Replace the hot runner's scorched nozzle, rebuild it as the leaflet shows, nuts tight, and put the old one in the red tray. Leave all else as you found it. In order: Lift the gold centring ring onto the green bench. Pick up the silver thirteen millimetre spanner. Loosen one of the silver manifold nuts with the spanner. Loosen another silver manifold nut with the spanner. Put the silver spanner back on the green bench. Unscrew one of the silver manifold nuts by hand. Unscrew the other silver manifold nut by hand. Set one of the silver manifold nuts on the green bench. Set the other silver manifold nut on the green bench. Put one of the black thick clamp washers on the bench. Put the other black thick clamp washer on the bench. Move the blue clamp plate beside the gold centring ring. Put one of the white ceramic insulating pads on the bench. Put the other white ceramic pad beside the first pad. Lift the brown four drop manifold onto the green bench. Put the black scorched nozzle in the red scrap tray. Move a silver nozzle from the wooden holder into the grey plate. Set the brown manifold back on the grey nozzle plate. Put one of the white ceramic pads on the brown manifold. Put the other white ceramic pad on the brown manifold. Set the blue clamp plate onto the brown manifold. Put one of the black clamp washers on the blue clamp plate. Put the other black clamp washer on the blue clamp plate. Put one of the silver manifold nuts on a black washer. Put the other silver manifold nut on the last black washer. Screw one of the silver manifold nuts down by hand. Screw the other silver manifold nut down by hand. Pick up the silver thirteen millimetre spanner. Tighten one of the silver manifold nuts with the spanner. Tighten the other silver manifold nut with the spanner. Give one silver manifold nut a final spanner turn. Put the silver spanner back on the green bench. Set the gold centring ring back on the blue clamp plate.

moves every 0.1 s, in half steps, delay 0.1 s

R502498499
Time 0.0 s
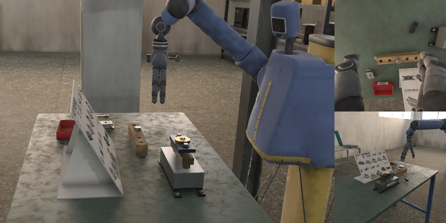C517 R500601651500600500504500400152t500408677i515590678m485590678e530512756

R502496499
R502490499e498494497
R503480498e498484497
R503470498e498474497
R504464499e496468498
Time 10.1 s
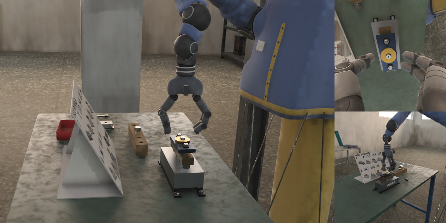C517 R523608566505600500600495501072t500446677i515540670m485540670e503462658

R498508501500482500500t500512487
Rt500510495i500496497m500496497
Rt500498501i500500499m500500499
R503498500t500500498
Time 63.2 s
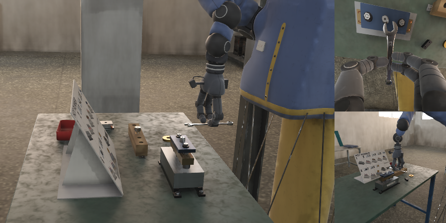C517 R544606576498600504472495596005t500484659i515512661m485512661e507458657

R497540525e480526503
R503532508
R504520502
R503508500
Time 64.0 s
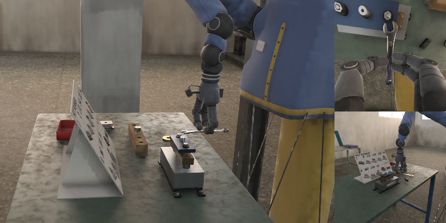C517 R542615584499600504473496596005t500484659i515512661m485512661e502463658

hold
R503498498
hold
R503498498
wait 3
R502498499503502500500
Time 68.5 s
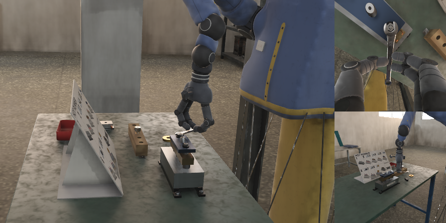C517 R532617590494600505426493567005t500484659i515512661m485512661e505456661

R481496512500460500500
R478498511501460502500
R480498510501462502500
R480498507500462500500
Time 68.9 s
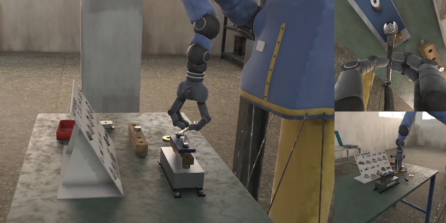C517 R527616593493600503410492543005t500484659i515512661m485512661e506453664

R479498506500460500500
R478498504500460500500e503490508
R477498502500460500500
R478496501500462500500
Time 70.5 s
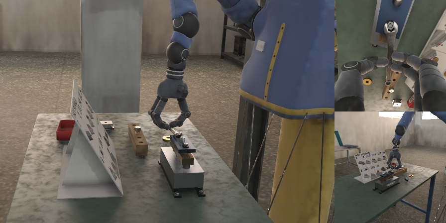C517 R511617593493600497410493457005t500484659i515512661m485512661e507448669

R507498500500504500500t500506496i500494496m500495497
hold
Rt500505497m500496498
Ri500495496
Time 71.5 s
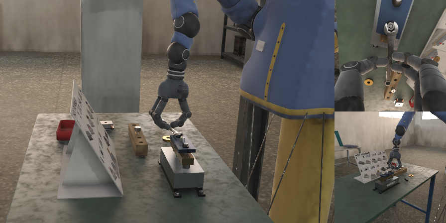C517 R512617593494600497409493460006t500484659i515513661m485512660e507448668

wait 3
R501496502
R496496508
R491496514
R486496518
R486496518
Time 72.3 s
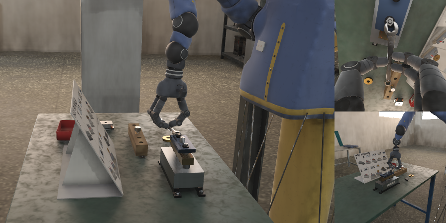C517 R511616594494600497409493460006t500484659i515513661m485512660e507448670

R493498510
R500498503
hold
hold
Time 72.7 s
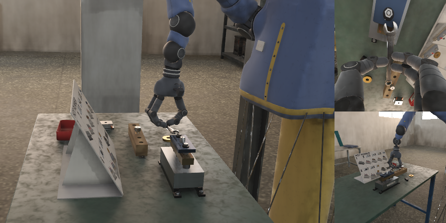C517 R508616597494600497409493459005t500484659i515512661m485512660e505447673

R502488499
R498478504501502502500
R484480525501510502500t500504498
R466490548500520500500
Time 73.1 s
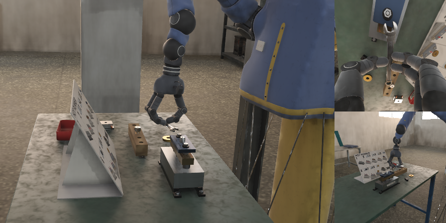C517 R508614597493600497409493460005t500484659i515512661m485512660e506446673

R449500571500530500500e469504561
R438506584500538500500e466506568
R436510588501542502500e465512569
R438512587501542502500e463516568
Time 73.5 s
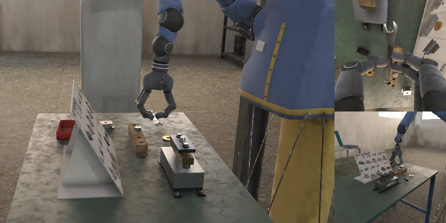C517 R496615613493600499402493483006t500484659i515512661m485512660e501445686

R438514587501542502500e466518568
R438514587503542500500e468518567
R436514588503540500500e471520567
R436514588502540503500e472520569
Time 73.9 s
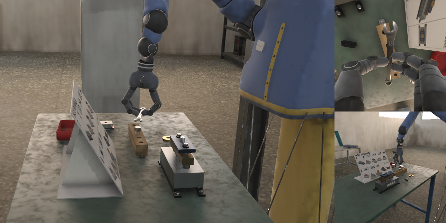C517 R484618630493600501401493510006t500484659i515512661m485512660e494448701

R436516588502540503500e470528576
R438516587501540502500e464540585
R435516587501540502500e463550593
R435518587501538502500e466554594
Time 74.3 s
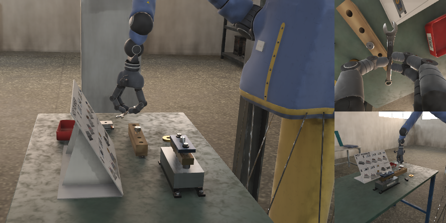C517 R469622651493600505409492541006t500484659i515512661m485512660e488454718

R437520585502538503500e464568602
R438518584502538503500e461588617
R438522587502540503500e463608626
R437522585501538502500e472614622
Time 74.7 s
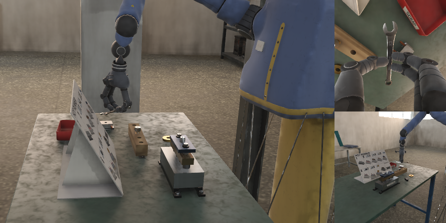C517 R455627670494600507424491565006t500484659i515512661m485512660e481467742

R436524588501538502500e480620620
R438524584502538503500e489616608
R438526584502538503500e497598585
R438526584502536503500
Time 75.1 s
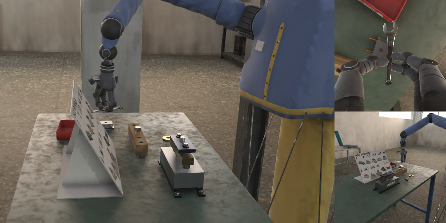C517 R442633689496599509446490584006t500484659i515512661m485512660e478491768

R439526581502536503500
R437530583502536503500
R442536579501532504500e504560542
R447538573501526504500e503562538
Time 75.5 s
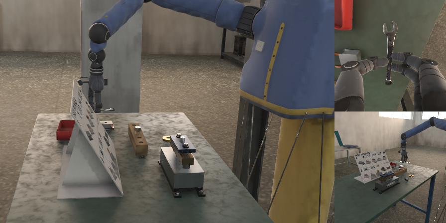C517 R429639707498599511469489595006t500484659i515512661m485512660e479501779

R459540559501516502500
R473538538
R489530516
R500520503
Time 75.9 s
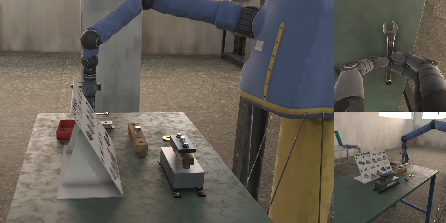C517 R421649718499599512479488597006t500484659i515512661m485512660e480510784

R502506496
R503500498500500503500
hold
hold
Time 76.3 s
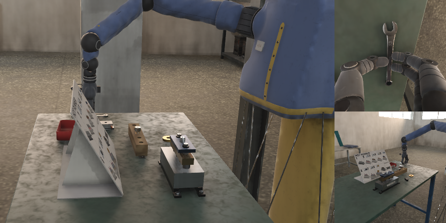C517 R420650718497599512479488597006t500484659i515512661m485512660e480512784

R503500500t500503499i500497498m500497499
Rt500501500i500499500m500499500
Rt500499500i500501500m500501500
Rt500498500i500502500m500502500
Rt500496500i500504500m500504500
Rt500495500i500505500m500505500
Rt500491502i500508500m500507500
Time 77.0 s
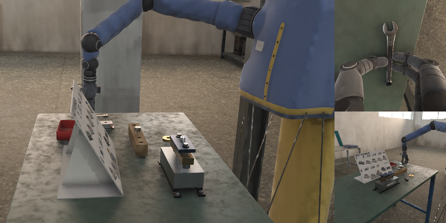C517 R420651718497599512479488597010t500483658i515515661m485515660e480512785

Rt500491502
Rt500492502
Rt500494502
Rt500495502
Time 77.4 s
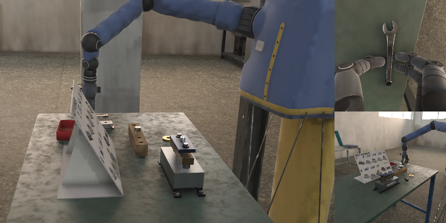C517 R420650718497599512479488597023t500476658i515521661m485521660e480512785

Ri500500499
hold
Rt500497502
hold
R503496498t500498502
R503478498499500498500
R502456499496500498500t500499502
R503442500494500499500t500503500
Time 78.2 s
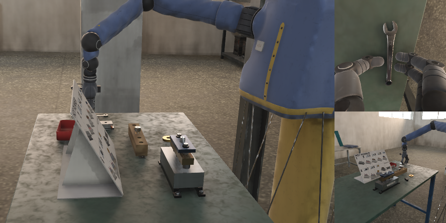C517 R420649718498599511479489597026t500473659i515522660m485521661e480512785

R503444500494500499500t500504499
R503466500
R502484499t500502499
hold
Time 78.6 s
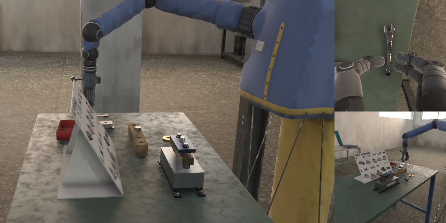C517 R420639718498600507479493597023t500476659i515522660m485521661e483508790

hold
hold
hold
R502494499
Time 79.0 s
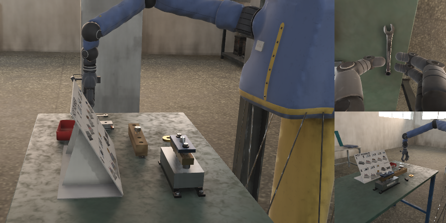C517 R420639718499600508479492597022t500477658i515522660m485521661e483508790

hold
hold
hold
Rt500498503i500502503m500503502
Rt500484513i500517513m500517512
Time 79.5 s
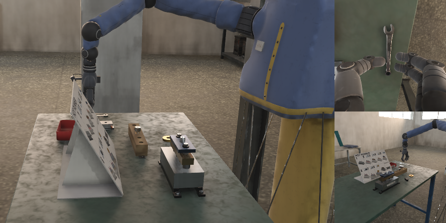C517 R420639718499600508479492597022t500477659i515522660m485521661e483508790

Rt500460521i500542520m500542520
Rt500444515i500555515m500556515
Rt500454505i500548504m500549504
Rt500474498
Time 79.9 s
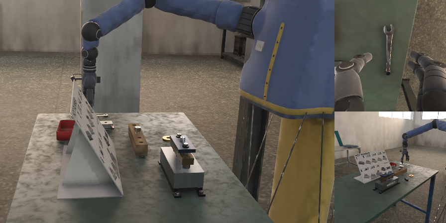C517 R420639718499600508479492597120t500429680i515571681m485571681e483508790

Rt500486496i500513497m500512497
Rt500493498
hold
hold
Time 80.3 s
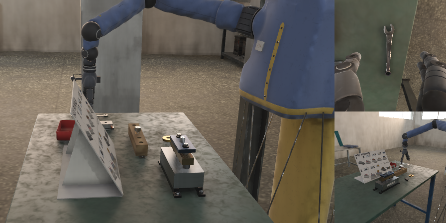C517 R420639718499600508479492597152t500409677i515590678m485589678e483508790

R514484485500504500500t500509500i500491500m500491500
R526470468500512500500t500512500i500488500m500488500
R542460443500538500500t500511500i500488500m500488500
R556462428500564500500t500509500i500489500m500489500
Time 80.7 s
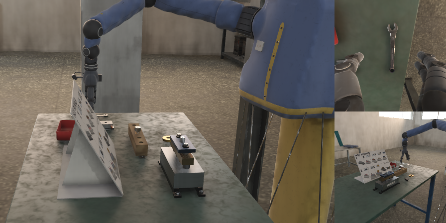C517 R423636714499600507485493599139t500418677i515580678m485579678e483507789

R562464416497576500500t500507500i500489500m500488500
R563468415497578500500t500506500i500489500m500489500
R565470413499578498500t500506499i500489500m500489500
R565472411499576498500t500507499i500489500m500488500
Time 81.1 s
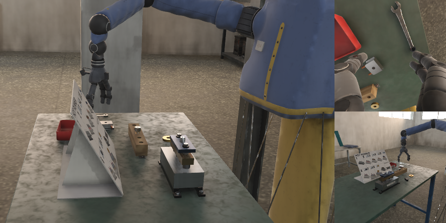C517 R434629699501600506533494594119t500426677i515568678m485567678e480507784

R565474411497574500500t500508500i500489500m500488500e483500458
R565474411497574500500t500509500i500488500m500488500
R566474412497574500500t500509500i500488500m500488500
R568476411499576498500t500509500i500488500m500488500
